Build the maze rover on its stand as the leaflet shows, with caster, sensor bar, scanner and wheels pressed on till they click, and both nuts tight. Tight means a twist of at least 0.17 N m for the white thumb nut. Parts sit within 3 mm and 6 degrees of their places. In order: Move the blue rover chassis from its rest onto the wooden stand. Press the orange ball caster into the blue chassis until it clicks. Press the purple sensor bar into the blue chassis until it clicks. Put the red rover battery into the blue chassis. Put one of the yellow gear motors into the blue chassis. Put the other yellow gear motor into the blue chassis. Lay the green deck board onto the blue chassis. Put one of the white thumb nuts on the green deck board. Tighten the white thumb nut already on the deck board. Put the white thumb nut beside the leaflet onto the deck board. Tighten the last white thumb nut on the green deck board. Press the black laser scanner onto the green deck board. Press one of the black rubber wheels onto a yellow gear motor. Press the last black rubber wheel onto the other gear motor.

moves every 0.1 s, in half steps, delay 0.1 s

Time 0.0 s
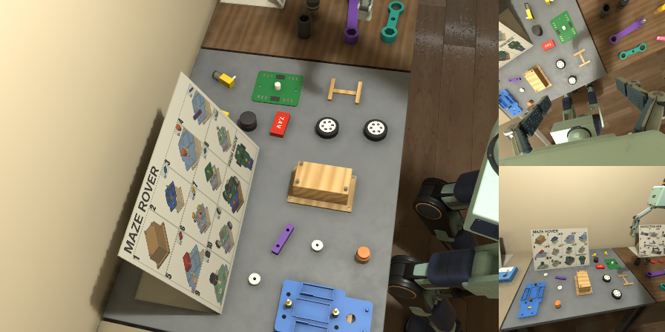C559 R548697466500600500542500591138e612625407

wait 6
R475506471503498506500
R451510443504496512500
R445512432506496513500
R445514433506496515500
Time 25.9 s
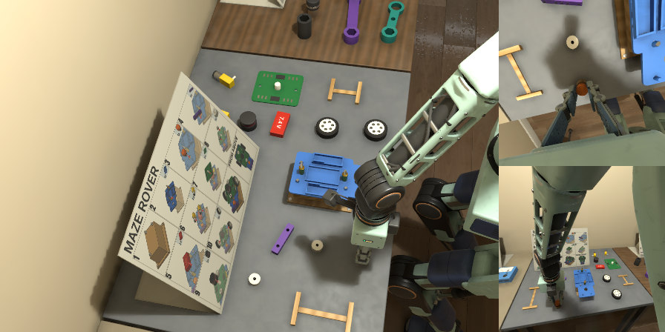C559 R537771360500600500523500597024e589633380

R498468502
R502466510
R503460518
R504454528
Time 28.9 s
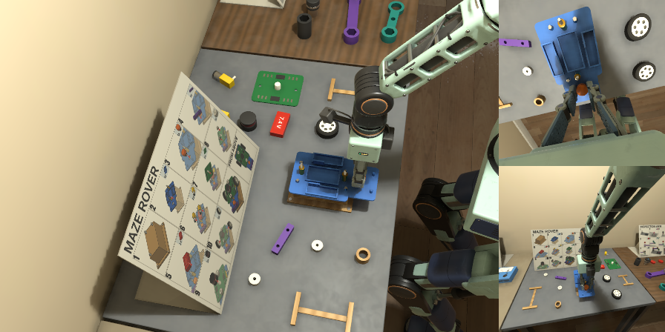C559 R538762399500600500523500597024e598628395

R500512498
hold
hold
hold
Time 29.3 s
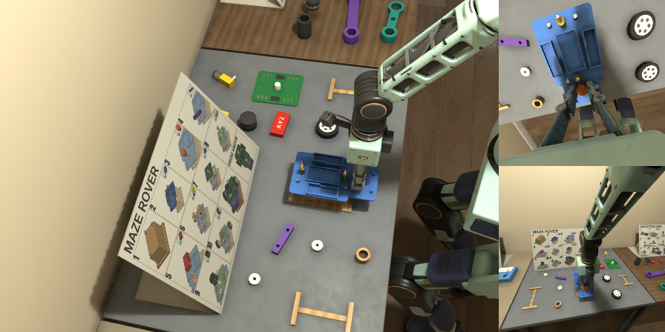C559 R538764398500600500523500597024e597628394

R500502500
R500504500
R500506502
R498508502
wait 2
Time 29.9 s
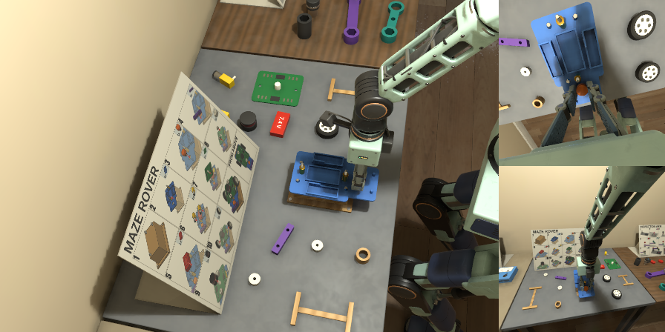C559 R538764398500600500523500597024e596628394

R498506500500500498500
R498506500499500496500
R498506500499500496500
R498508500499500496500
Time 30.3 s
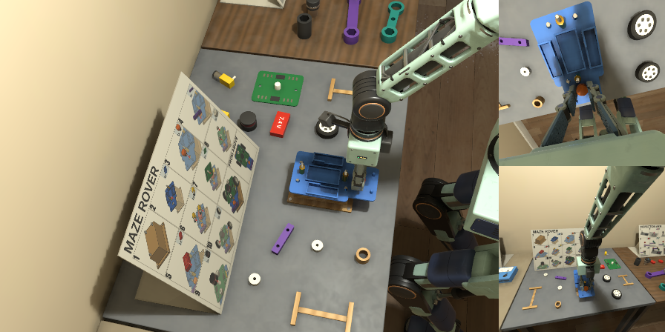C559 R538764398502600500523500597024e595628394

R498508500499500494500
hold
hold
R500510500500500498500
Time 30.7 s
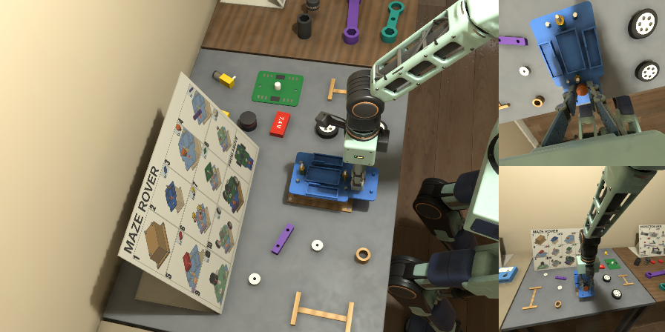C559 R538764398504600499523500597024e594629394

R500512500
R500514500
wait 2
R500512500
R500510500
R502506500500500500500
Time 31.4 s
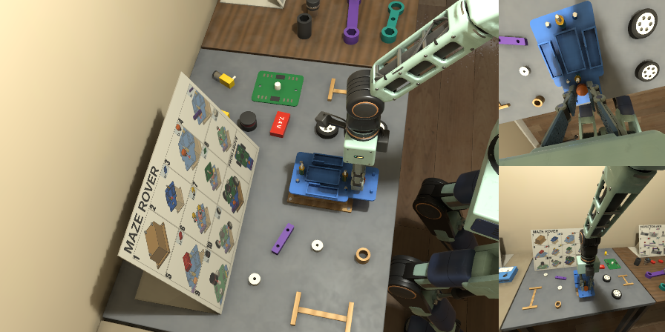C559 R538764398505600499523500597024e594629394

R502502500
R502500500
R502496500500500500500
hold
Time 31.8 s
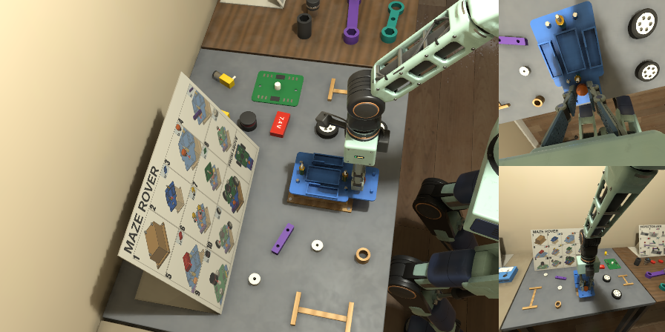C559 R538764398504600499523500597024e594629394

hold
hold
R500500500
R500498500500500502500
hold
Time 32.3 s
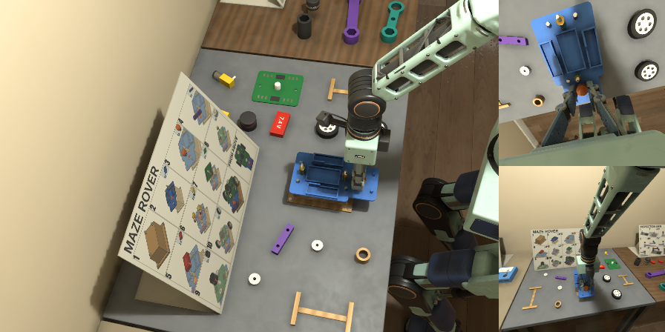C559 R538763398504600499523500597024e595628394

R500498500500500502500
R500500500500500502500
R502500500500500502500
R502498500500500502500
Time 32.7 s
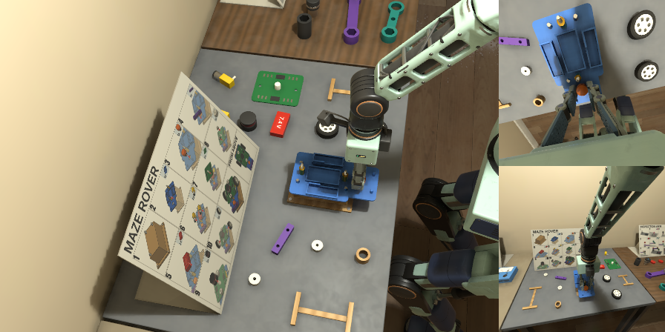C559 R538763398502600499523500597024e596628394

R502498500500500502500
R500496500500500502500
R500494500
R500490500
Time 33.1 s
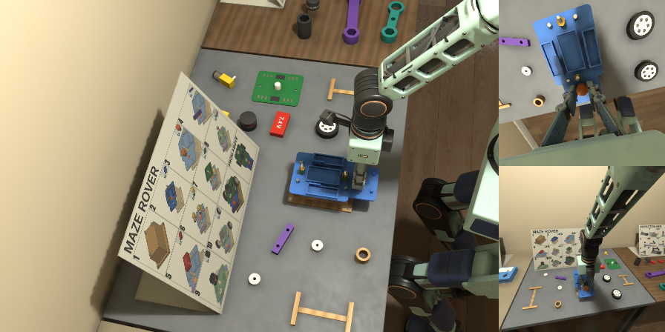C559 R538762398500600500523500597024e598627395

R500486500
R498484500
R498486500
R498492500
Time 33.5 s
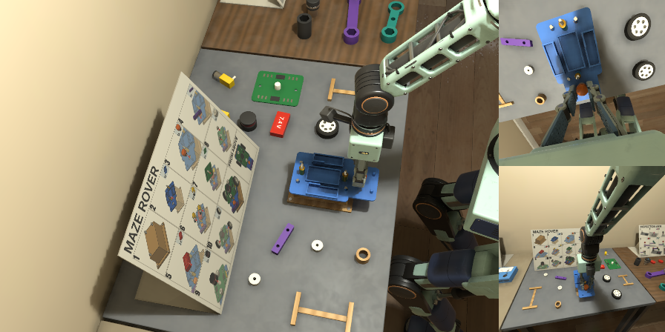C559 R538759398500600500523500597024e601627395

hold
hold
hold
R500504500
R500508500
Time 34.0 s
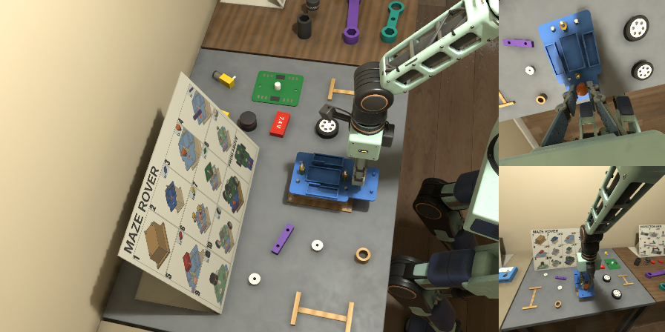C559 R538758398500600500523500597024e600627395

R500510500
R500510500
R502510500
R502510500
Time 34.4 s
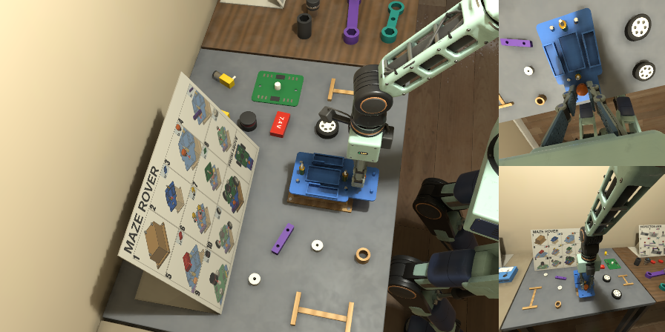C559 R538761398500600500523500597024e599627395

R502508500
R500508500
hold
hold
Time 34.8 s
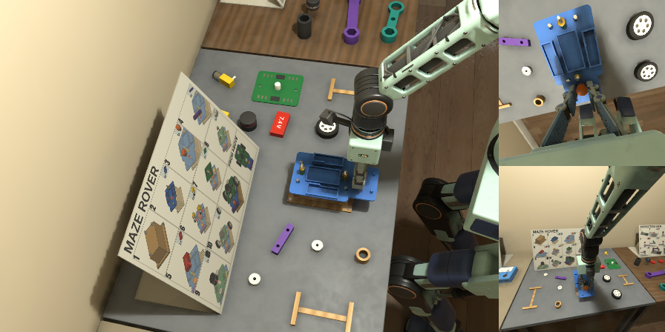C559 R538762398500600500523500597024e598628395

hold
R498500500500500502500
hold
R498500500
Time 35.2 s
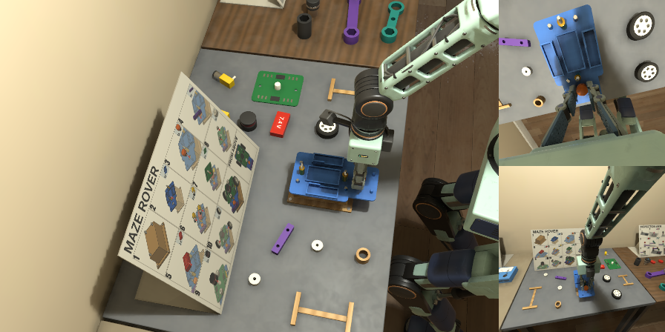C559 R538763398500600500523500597024e598628395

R496500501500500502500
hold
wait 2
R496502501
hold
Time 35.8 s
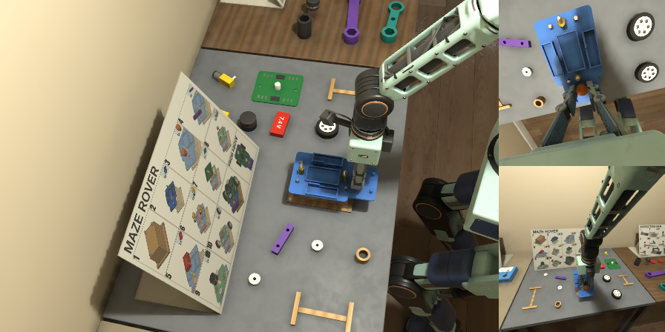C559 R538763398499600500523500597024e598628395

R496504501
R496504501
R496504501
R496504501
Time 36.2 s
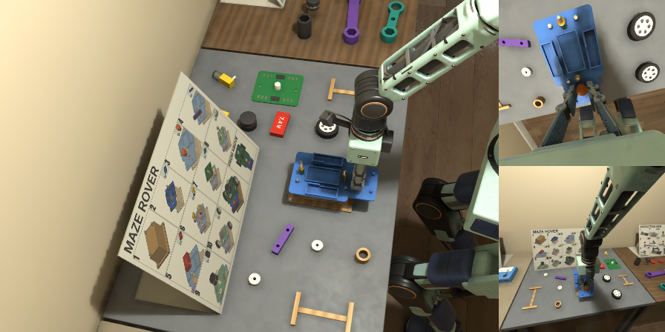C559 R538763398500600500523500597024e597628395

R496506501
R496506503
R496506503
hold
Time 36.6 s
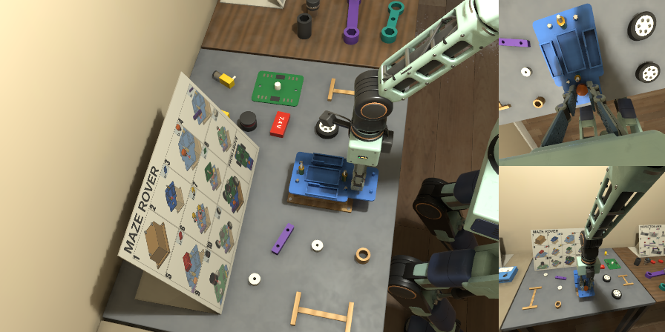C559 R538764398500600500523500597024e597628395

hold
R496508503
R494510503
R494512503
R494514501
R492516501
hold
R492518501
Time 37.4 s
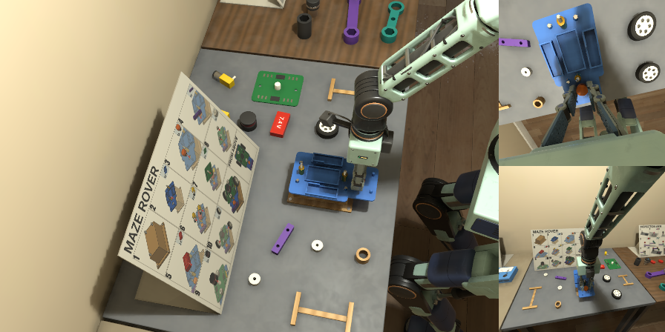C559 R538764398500600500523500597024e596628394

R492518501501500504500
hold
hold
hold
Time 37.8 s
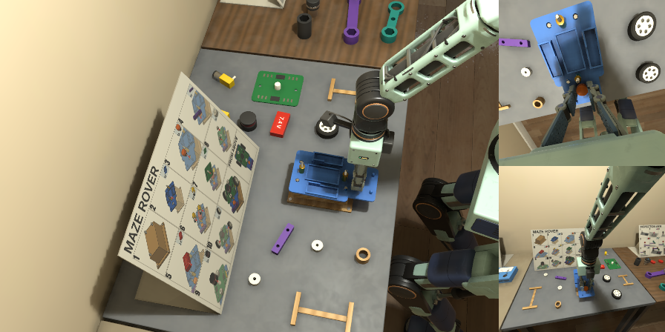C559 R538764398498600500522500597024e597628394

R494514503500500500500
R496510503500500498500
R498508502
R500506502500500498500
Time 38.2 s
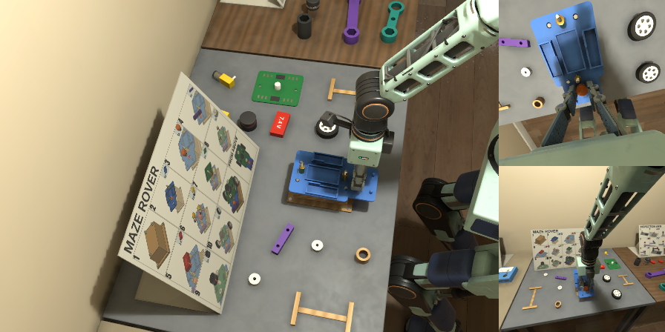C559 R538764398499600500522500597024e597628395

R500504500
R502502500
R502500500
R502500500500500498520
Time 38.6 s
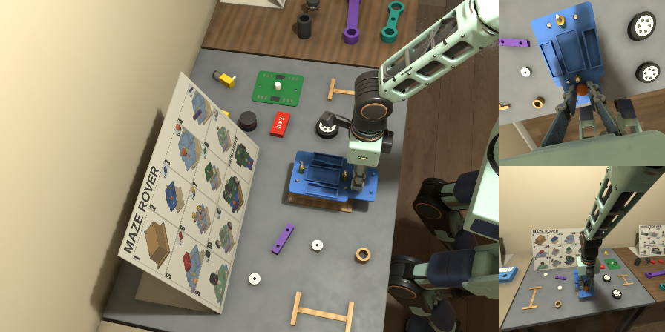C559 R538764398500600500522500597024e597628395

R502500500
hold
hold
hold
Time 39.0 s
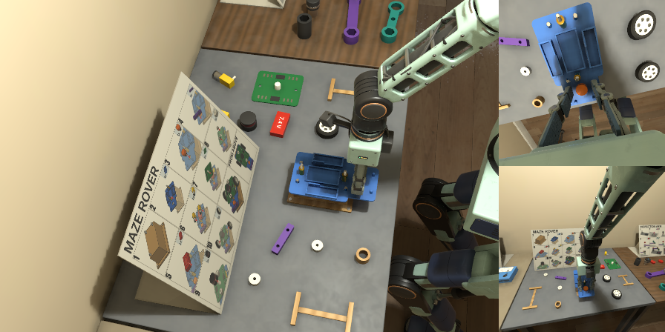C559 R538764398500600500522500597044e597628395

hold
R500480500500508500511
R498460500500518500515
R496464501500526500500
R494480501500530500510
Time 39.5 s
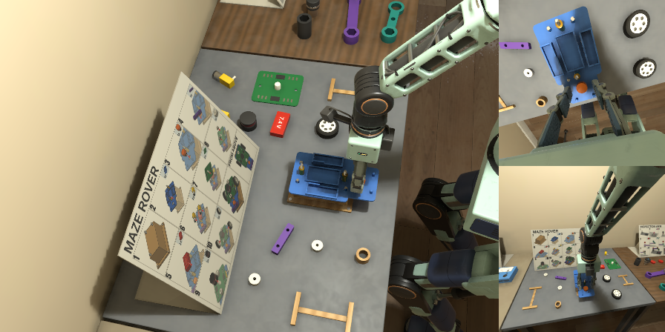C559 R538758398500600500532500595059e601627396

R492486501500532500500
R490484502500532500505
R490484502500532500500
R492486501500534500500
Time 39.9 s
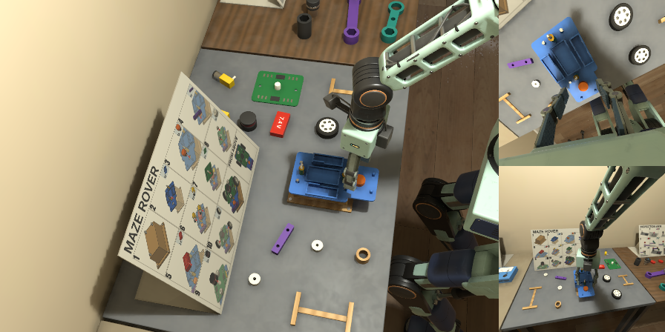C559 R536755399500600500551500586069e602626396

R492492501500534498500
R492498501501532496500
R490502503501532496500
R490504503501532496500e482506487
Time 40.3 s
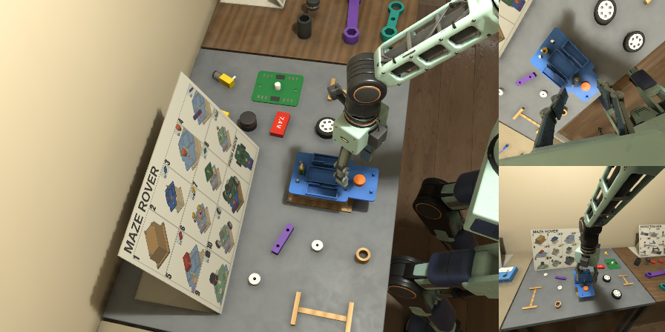C559 R534753399502600500573498568069e600627395

R492504503501532496500
R492504501501532496500
R490502503499534496500
R492502503499534496500
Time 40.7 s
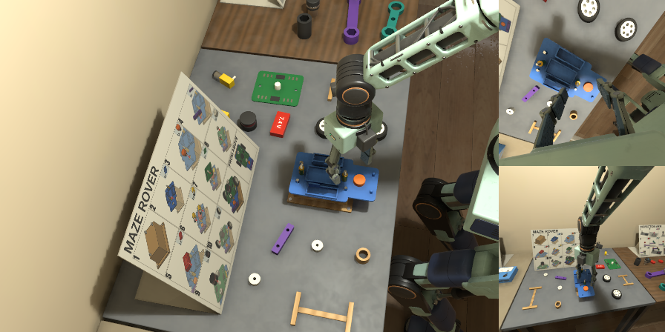C559 R532754400505600500588495547069e596628392

R492502501501532496500
R492504501501532496500
R492504501501532496500
R492504501502532498500
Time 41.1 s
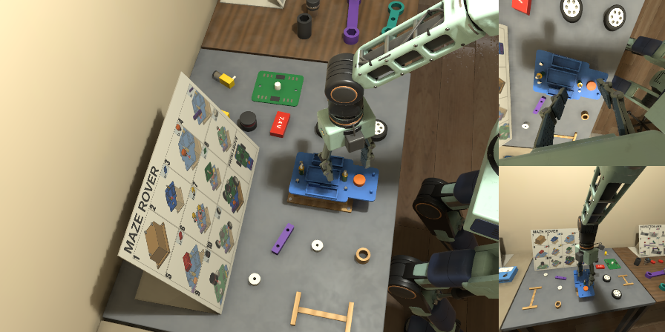C559 R530754400508600499596492527069e593629391

R492506501501532496500
R494508503501532496500
R496512503501532496500
R500514500503530495500
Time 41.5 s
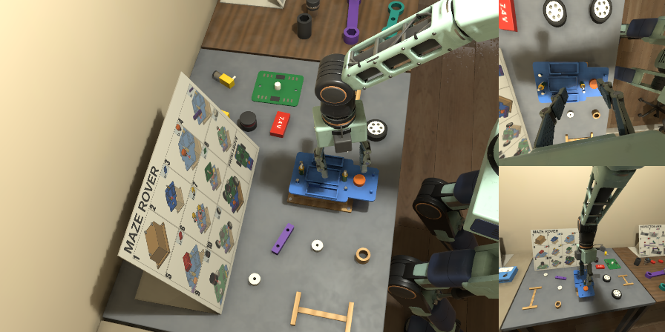C559 R529755401511599498599489502069e589631390

R500512500503524495500
R502510498501520496500
R502506500500514498500
R500504500500508500500
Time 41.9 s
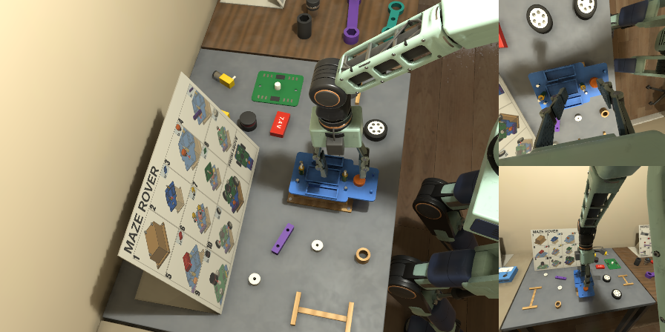C559 R529758401514599497597485481069e585633388

R500502500502504500500
hold
R500500500500500500500
hold
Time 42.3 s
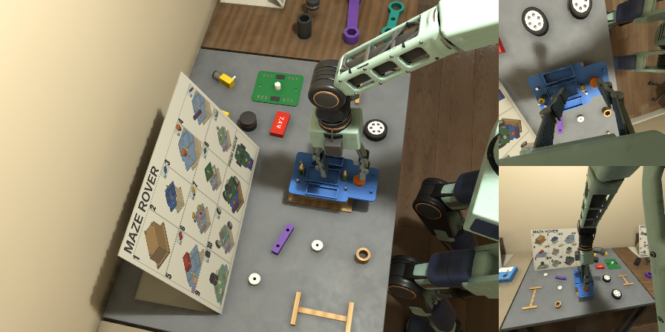C559 R529759401514599497596485478069e585633388

hold
R500506500
R500514500
R500516500
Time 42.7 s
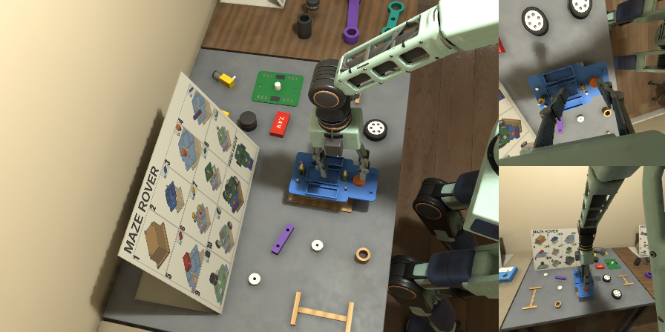C559 R529760401514599497596485478069e584633388

R500516500
R500512500
R500510500
R502508502
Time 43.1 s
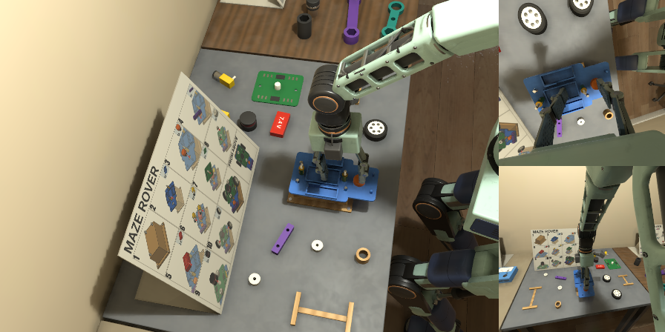C559 R529762401514599497596485478069e583634387

R502510502
R502512502
R502514500
hold
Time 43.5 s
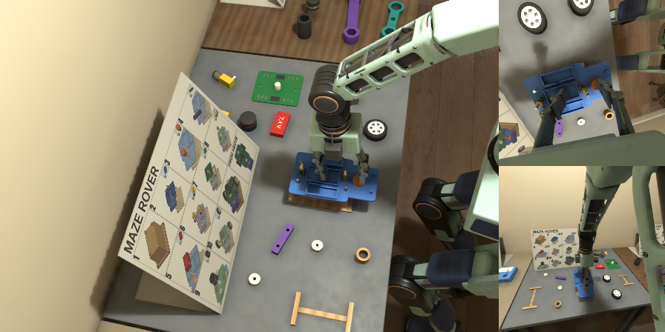C559 R529763401514599497596486478070e583634387

hold
R502516500
R502518500
R502520500
R502524500
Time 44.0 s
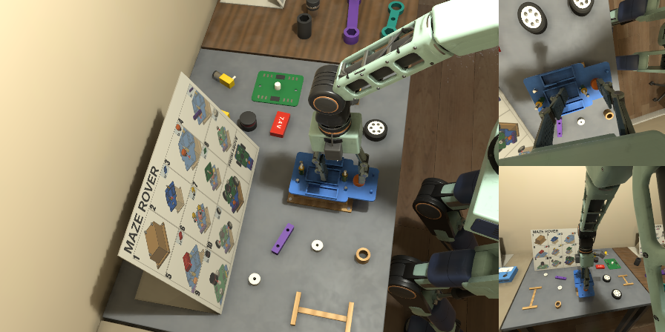C559 R529763401514599497596486478071e582634387

R502526500
R502528500
hold
hold
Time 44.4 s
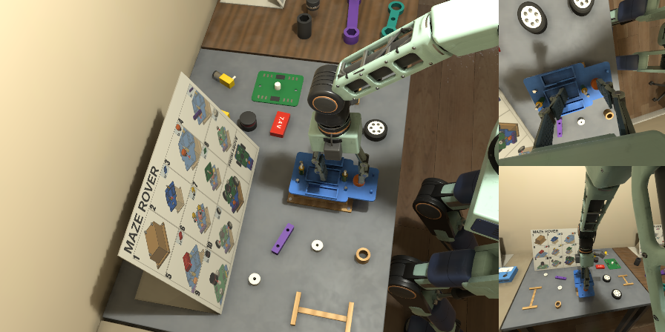C559 R529763401514599496596485478071e582635387

R502522500
R502514500
R502506500
R502500500500500502497
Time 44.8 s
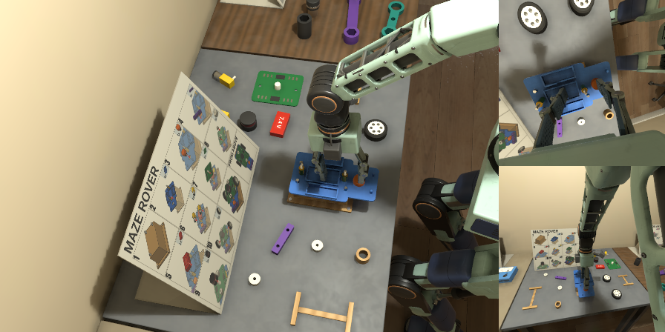C559 R529763401515599497596485478070e582634387

R502492500500496502500
R502482500501492504493
R504470497499488506500
R506462499499482508495
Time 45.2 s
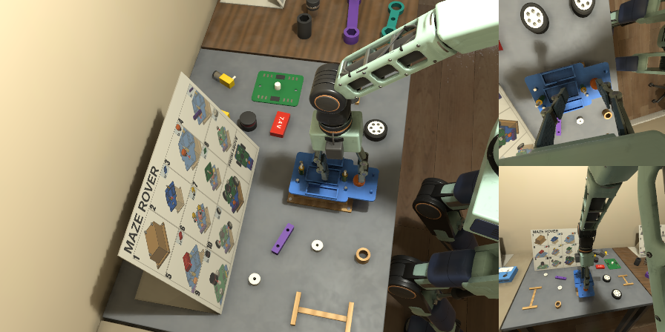C559 R529760400512599497598487482062e587632389

R508468499499474508500
R510480498501470506500
R510490497501468504500
R509496495499466504494
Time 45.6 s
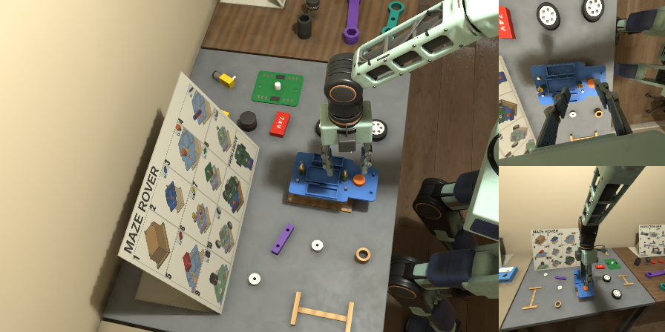C559 R531754400507600499600493502057e595629391

R512498498499466504500
R512496498499468504497
R512496496501468504500
R512498498501466506497
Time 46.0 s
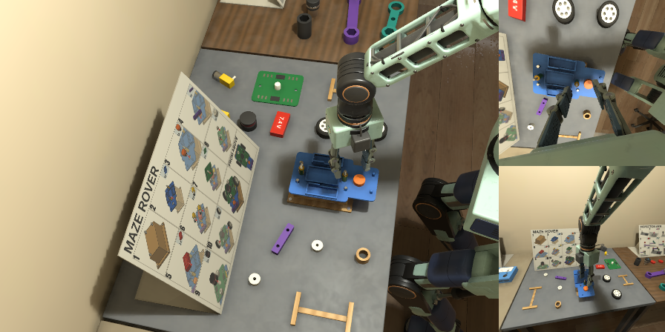C559 R534753399504600500596497527049e600627394

R512498498499466506500
R512500498499468504500
R510510498500468502500
R510518498500468500497
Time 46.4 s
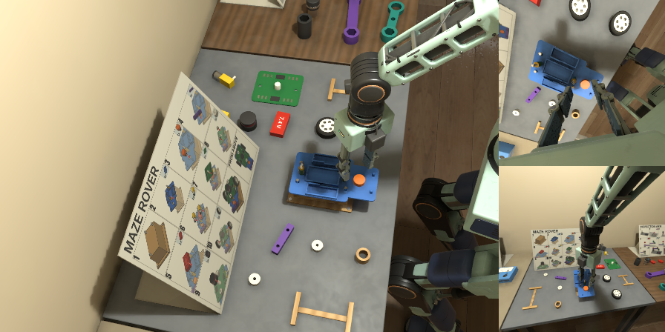C559 R536753399500600500586500551046e604626395

R508520499500474498507
R508518499500478500500
R506516499500486500500
R502514500500492500500
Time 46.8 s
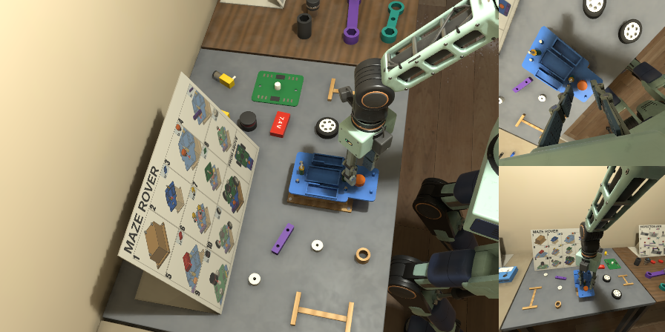C559 R538757398500600500575500567043e602627395

R502518500
R502520500
R500518500
R500516500
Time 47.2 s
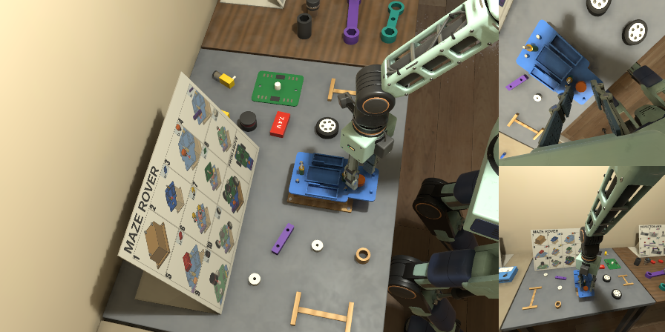C559 R538761398500600500573500568043e599627394

R500510500
hold
R500502500500500500474
hold
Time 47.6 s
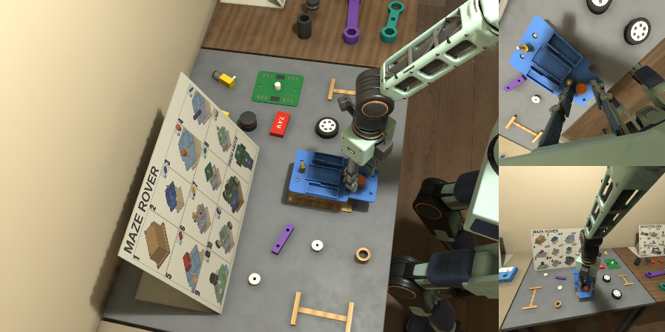C559 R538762398500600500573500568043e598628394

hold
hold
R500500500
hold
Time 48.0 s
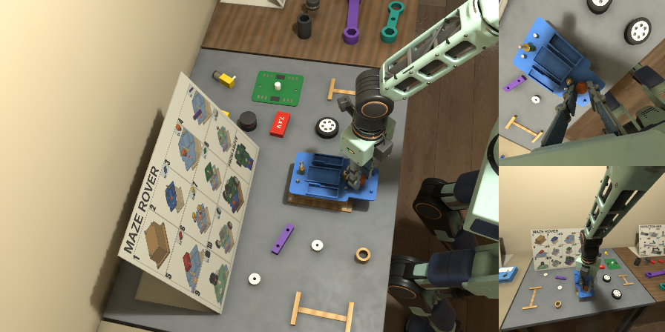C559 R538763398500600500573500568024e598628394

R500500500500500500491
hold
hold
hold
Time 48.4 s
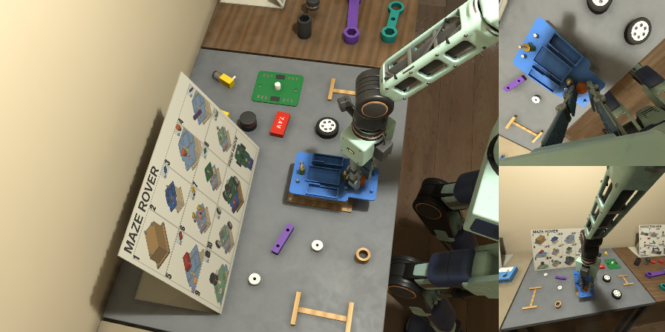C559 R538763398500600500573500568024e598628394

hold
R500498500
R498496500
hold
R498496500
hold
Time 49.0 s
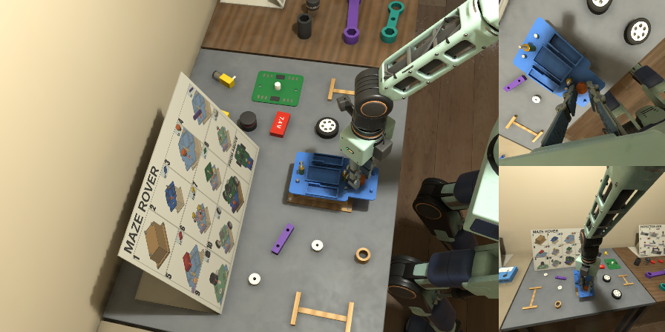C559 R538762398501600500573500568024e598628394

R500498500
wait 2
R500502500
hold
R500504500
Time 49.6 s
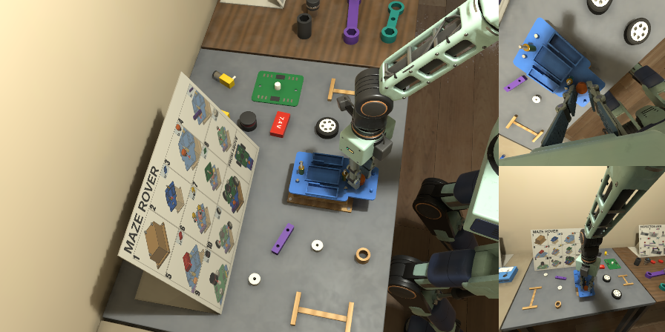C559 R538762398500600500573500568024e598628394

R500504500500500500516
hold
hold
hold
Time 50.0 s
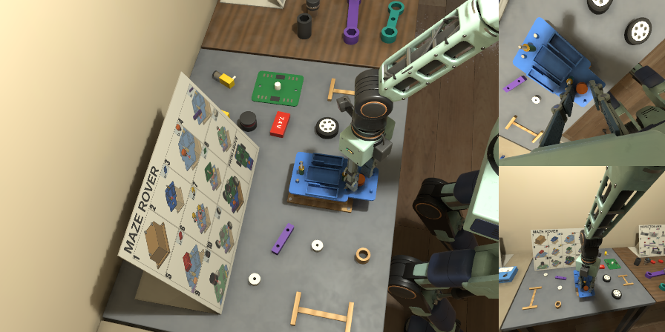C559 R538763398500600500573500568039e598628393

hold
hold
R502482498
R503464495
R499464494500504502500
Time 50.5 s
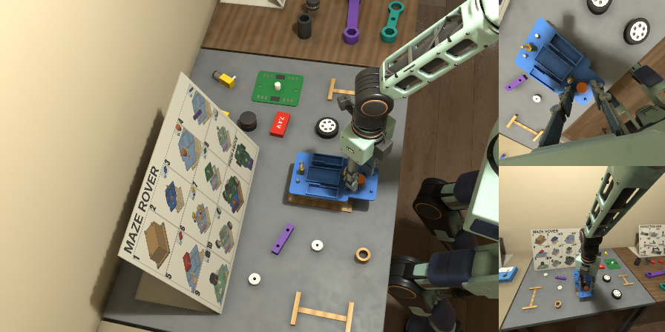C559 R539759398500600500573500568040e601627394

R493474493500510500500
R487480484500518498500
R482480476500526500500
R478482473500530500500
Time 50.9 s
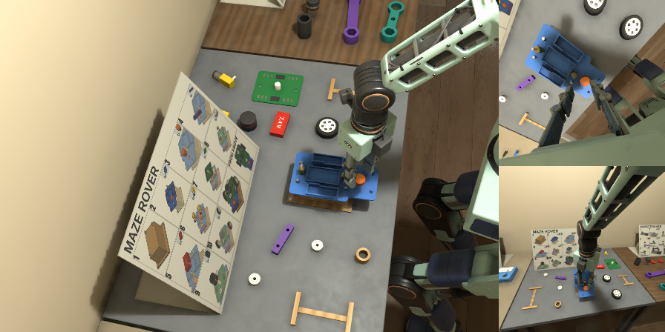C559 R536753395500600500582500558040e603626395

R472488476500530500503
R466496479500532500500e474506478
R463504481500532500497
R461508482500532500500
